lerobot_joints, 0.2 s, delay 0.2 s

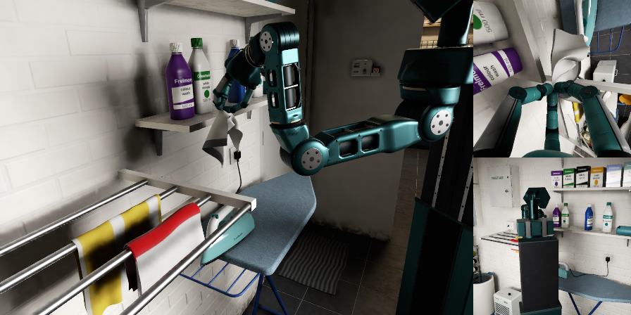R joints 0 75 99 -71 -107 -147, 577 -159 1406, 43 -42 -80, 8 90 -43, 2, tips 0 -8 150, 11 6 150, -6 3 150. Torso joints 722. Camera 736 624 1533, -23 -92 -33, -97 25 -4
{"j1.pos": -0.3, "j2.pos": 75.0, "j3.pos": 98.8, "j4.pos": -70.9, "j5.pos": -107.3, "j6.pos": -147.2, "grip.pos": 1, "thumb_x.pos": 0.0, "thumb_y.pos": -7.8, "thumb_z.pos": 150.4, "index_x.pos": 10.9, "index_y.pos": 6.3, "index_z.pos": 150.2, "middle_x.pos": -5.9, "middle_y.pos": 3.4, "middle_z.pos": 149.6, "t1.pos": 722.3}

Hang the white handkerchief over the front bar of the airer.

{"j1.pos": -8.7, "j2.pos": 78.6, "j3.pos": 88.3, "j4.pos": -70.1, "j5.pos": -103.9, "j6.pos": -137.9, "grip.pos": 0, "thumb_x.pos": 0.0, "thumb_y.pos": -3.2, "thumb_z.pos": 148.0, "index_x.pos": 4.1, "index_y.pos": 2.4, "index_z.pos": 146.8, "middle_x.pos": 0.2, "middle_y.pos": 0.3, "middle_z.pos": 146.0, "t1.pos": 722.3}
